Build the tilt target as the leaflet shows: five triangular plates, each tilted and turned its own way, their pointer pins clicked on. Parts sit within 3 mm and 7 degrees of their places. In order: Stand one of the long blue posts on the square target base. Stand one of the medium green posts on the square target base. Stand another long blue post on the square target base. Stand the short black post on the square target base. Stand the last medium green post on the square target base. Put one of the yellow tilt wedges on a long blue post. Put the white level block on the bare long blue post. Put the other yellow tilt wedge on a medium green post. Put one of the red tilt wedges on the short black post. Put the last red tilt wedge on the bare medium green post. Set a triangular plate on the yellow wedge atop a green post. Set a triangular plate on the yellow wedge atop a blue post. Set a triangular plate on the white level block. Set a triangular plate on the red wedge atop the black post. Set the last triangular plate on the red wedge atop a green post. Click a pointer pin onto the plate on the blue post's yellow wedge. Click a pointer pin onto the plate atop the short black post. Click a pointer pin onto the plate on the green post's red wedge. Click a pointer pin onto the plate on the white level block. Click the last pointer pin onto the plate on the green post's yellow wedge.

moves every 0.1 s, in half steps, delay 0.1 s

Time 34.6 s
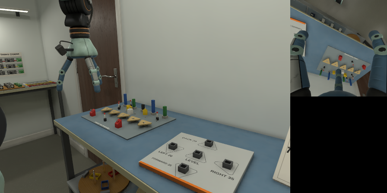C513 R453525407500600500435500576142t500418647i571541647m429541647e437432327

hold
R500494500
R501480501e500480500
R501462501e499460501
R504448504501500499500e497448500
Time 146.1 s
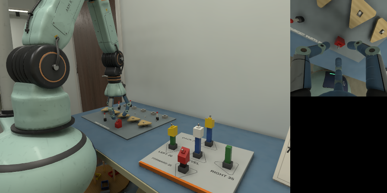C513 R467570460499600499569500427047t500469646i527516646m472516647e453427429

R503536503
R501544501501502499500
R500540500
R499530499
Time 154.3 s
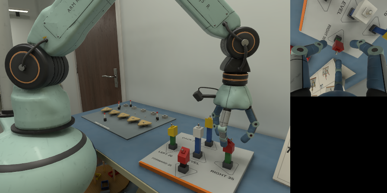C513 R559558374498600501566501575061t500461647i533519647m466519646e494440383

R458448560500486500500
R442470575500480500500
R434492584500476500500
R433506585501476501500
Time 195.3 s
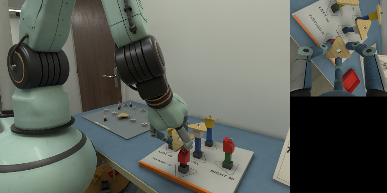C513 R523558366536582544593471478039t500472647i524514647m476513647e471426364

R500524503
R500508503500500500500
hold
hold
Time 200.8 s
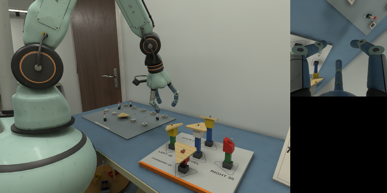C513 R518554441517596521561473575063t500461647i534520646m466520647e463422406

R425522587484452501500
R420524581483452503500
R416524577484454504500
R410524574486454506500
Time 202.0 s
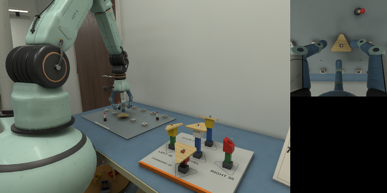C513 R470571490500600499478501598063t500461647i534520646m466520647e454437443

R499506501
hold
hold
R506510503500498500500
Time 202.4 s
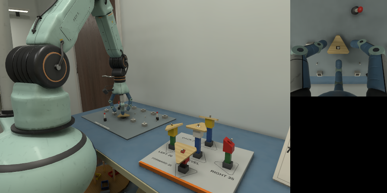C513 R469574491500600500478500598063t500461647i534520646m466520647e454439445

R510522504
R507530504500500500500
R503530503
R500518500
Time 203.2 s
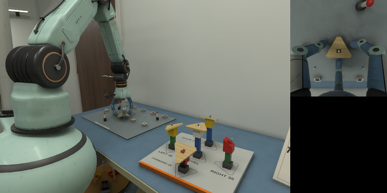C513 R471580492500600500478500597063t500461647i534520646m466520647e456443449

hold
Ri490495500
hold
Rt500502499i495497498m504498499
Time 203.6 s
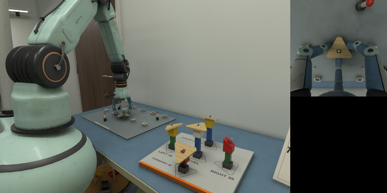C513 R471580492500600500478500597042t500472647i526515647m475514647e456443449

Rt500503499i493496498m506497499
Rt500505498i491494497m507496498
Rt500506498i489494497m509496497
Rt500507497i488493496m510495496
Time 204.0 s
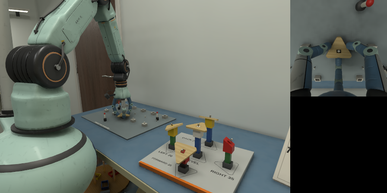C513 R471580492500600500478500597040t500472647i525514647m475514647e456443449

Ri487493496m511495496
hold
hold
R500484500
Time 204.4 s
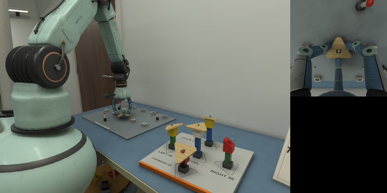C513 R471580492500600500478500597039t500472646i524514647m476514647e456443449

R501466499
R508446489500502500500
R518434476501506501500
R538434453503512506500
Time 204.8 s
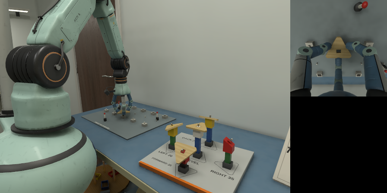C513 R471573491500600500478500598039t500472646i524514647m476514647e455439444

R556444432504520507500
R565458420504526507500
R565470418504530510500
R566478413503530511500
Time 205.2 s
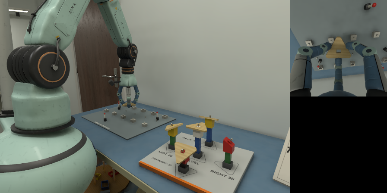C513 R482561478496600504492496600039t500472646i524514647m476514647e458429430

R569482411503530511500
R569486411503530511500
R569486413503532511500
R567484412501532513500
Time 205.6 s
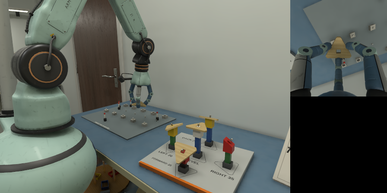C513 R496557459488599510515492599039t500472646i524513647m476514647e464426417

R567482412501530513500
R567484412500530514500
R567486412500530514500
R567484412500530514500
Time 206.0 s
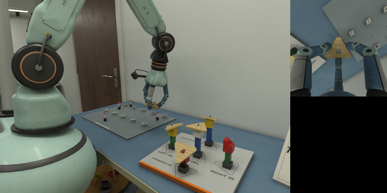C513 R510553440481597515539493592039t500472646i524513647m476514647e471426407

R566484413499530516500
R569484413499530516500
R569488413497528514500
R566488413496528516500
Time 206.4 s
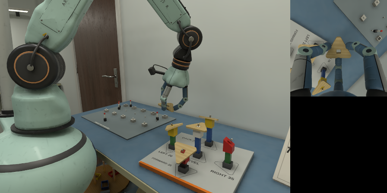C513 R524549421474594521559498581039t500472646i524513647m476514647e480429398

R565486415497528517500
R566486416497528517500
R567488415496528518500
R569492413496528518500
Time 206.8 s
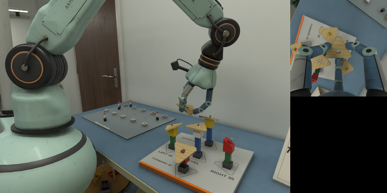C513 R538546402467591526574508567039t500472646i524513647m476514647e490436388

R570498415494528517500
R569506416494526517500
R565516418494524517500
R556536429496520513500
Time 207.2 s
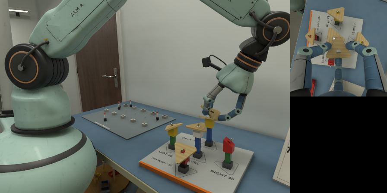C513 R553545383461587531584521550039t500472646i524513647m476514647e502449378

R544552445497514508500
R524554470
R507546490
R500526500500500500500
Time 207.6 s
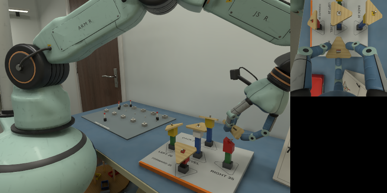C513 R562554371457584534587528540039t500472646i524513647m476514647e512466369

hold
hold
hold
R497502503503502500500
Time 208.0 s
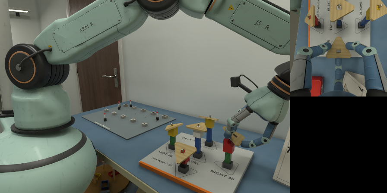C513 R562558371457584534587529540039t500472646i524513647m476514647e513468369

R496506504506502500500
R496510504
R494512503
R494510503
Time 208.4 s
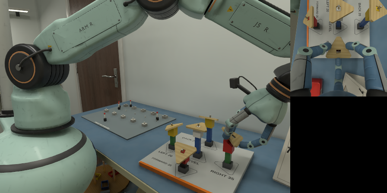C513 R561559372458583536588528540039t500472646i524513647m476514647e513468369

R497508503
hold
hold
hold
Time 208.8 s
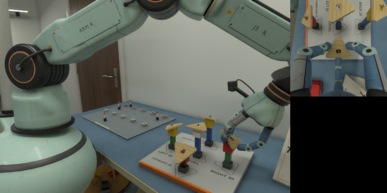C513 R561560372458583536588528540039t500472646i524513647m476514647e513468369

R499502501501500501500
R497504503
R497504503
R497502503
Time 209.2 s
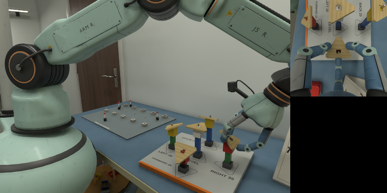C513 R560561372457582537587528540039t500472646i524513647m476514647e513469369

R497502503
R499502501
hold
hold
Rt500501500i499500500m501500500
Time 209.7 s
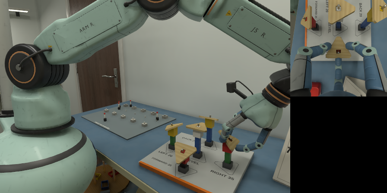C513 R560561373457582537587528540039t500472646i524513647m476514647e513469369

Rt500499500i499500500m501500500
Rt500498500i502501500m498501500
Rt500496500i503502500m497502500
Rt500490500i510506499m491505499
Rm492505499
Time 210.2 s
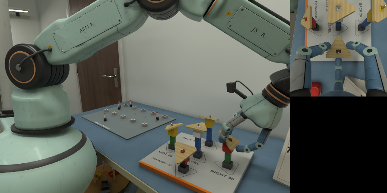C513 R560561373457582537587528540044t500470647i526515648m473515647e513469369

Ri506504499
hold
R501498499
R507486496
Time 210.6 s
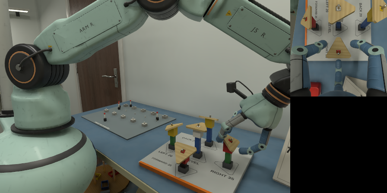C513 R560561373457582537587528540063t500461647i534520647m466520646e513469369

R511472491m501500500
R510458493
R503446503500500497500
R492436525499498493500
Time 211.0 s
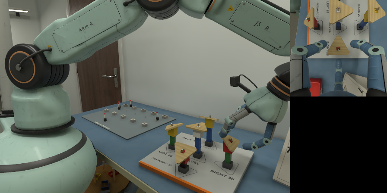C513 R562556372457583537587528540063t500461647i534520647m466520646e512468368

R479438552497494492500
R465452575496492490500
R457468589494492486500
R452486596493492484500
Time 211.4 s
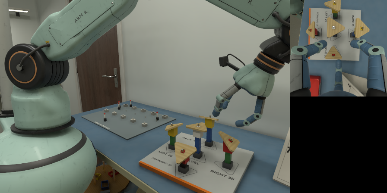C513 R558544382461586533588523542063t500461647i534520647m466520646e505453376

R452498599494490486500i500499500
R452508599494490486500
R455514596493490487500
R457518595493490487500
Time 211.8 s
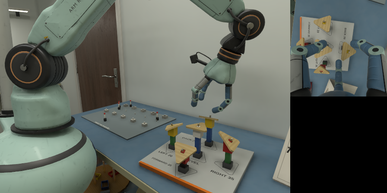C513 R548543403470591527587515547062t500461647i534520647m466520646e493439389

R457520595494490486500
R457522595494490486500
R457524598491490486500
R457522595491490486500
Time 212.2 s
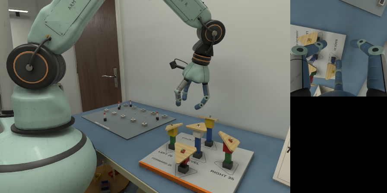C513 R539548424477596519584509553062t500461647i534519647m466520646e486434400

R455520594493490487500
R455520594493490487500
R457520595493490487500
R455520596493490487500
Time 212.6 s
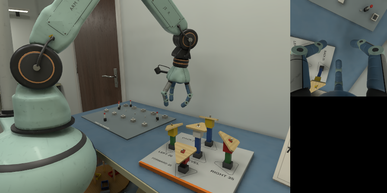C513 R529553444486598511580505559062t500461647i534519647m466520646e479432411

R454524598493490487500
R454528595493490487500
R457534592491490489500
R462542584494492492500
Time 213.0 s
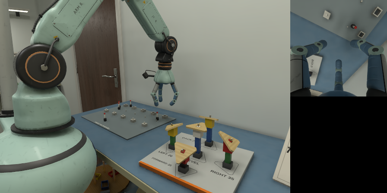C513 R520558465495600504576501565062t500461647i534519647m466520646e475435423

R471548567497496494500
R483546537499498496500
R493538513
R499520501
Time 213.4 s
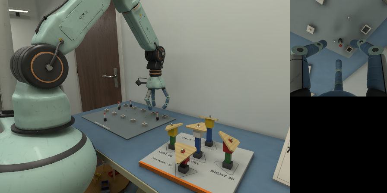C513 R514568479500600499573501568062t500461647i534519647m466520646e474441435

hold
hold
R506506500t500502500i497499500m502499500
R508516503t500512500i489494500m510494500
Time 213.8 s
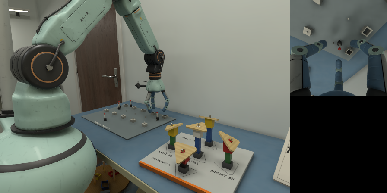C513 R514570479500600500573500568062t500461647i534519647m466520646e475443436

R508526503t500512500m510494500
R504532501t500511500i490494500m510494500
R500532500t500508497i489494496m510494496
R500526500t500503500i497498500m503498500
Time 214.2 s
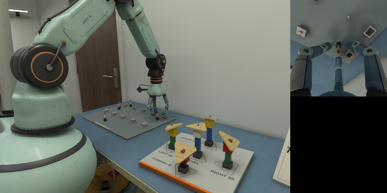C513 R515576480500600500573500568037t500474647i523513647m477513646e477446438

R501514499t500509497i488494495m511493496
R501504499t500498501i502501501m498501501
Rt500498501m497502501
Ri506503503
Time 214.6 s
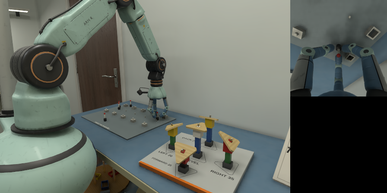C513 R515579479500600500573500568024t500478645i516510645m483510645e479448439

Rt500508501i491495501m509495501
Rt500514500i491495501m509495501
Rt500512500i491495501m509495501
Ri493496500m508496500
